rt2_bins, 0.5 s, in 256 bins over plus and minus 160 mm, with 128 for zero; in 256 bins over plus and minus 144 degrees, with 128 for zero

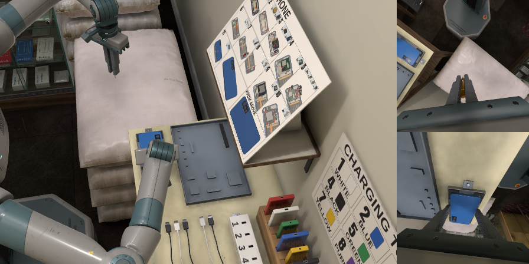R 560 -18 31, -1 57 -82, -100 1 2, 78. L 470 292 144, 0 0 -100, -71 71 -1, 10. Base. Camera 474 -846 1219, 17 59 -79, 98 -21 5

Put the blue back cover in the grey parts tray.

0 128 129 131 128 128 128 119 128 127 128 128 128 128 255 128 128 128
